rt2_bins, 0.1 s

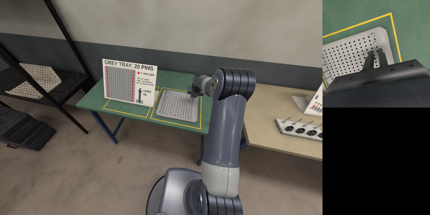R 678 85 59, 37 0 -93, 1 -100 0, 16. Base. Camera 16 173 665, 62 16 -77, 25 -97 0

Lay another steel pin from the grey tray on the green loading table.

0 128 128 125 128 128 128 217 128 128 128
